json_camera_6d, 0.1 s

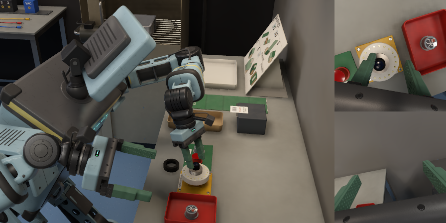R -39 125 787, 97 23 10, -5 57 -82, 110. L 90 154 1239, 27 92 30, -63 40 -67, 50. Camera 896, -1 -85 -52
{"right": {"position": [-0.039, 0.125, 0.787], "rotation": [0.246, -0.786, -0.568, -0.048, 0.575, -0.817], "gripper": 0.110}, "left": {"position": [0.090, 0.154, 1.239], "rotation": [0.730, 0.007, -0.683, -0.629, 0.398, -0.668], "gripper": 0.050}}

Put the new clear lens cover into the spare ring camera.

{"right": {"position": [-0.039, 0.125, 0.787], "rotation": [0.247, -0.786, -0.567, -0.049, 0.574, -0.817], "gripper": 0.110}, "left": {"position": [0.098, 0.129, 1.282], "rotation": [0.777, -0.012, -0.629, -0.565, 0.425, -0.707], "gripper": 0.050}}
